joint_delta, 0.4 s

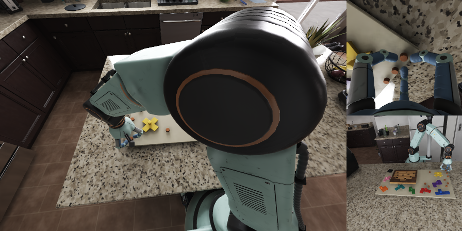R joints -53 21 103 -10 50 -33, 279 379 30, 0 0 -100, -3 100 0, 29, tips 0 -23 133, 19 11 133, -19 11 133. Torso joints 234. Base. Camera 44 202 554, 54 -6 -84, -11 -99 0

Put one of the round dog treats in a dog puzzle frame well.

R501507505498488502497t500504500i498499500m502499500 B500500500
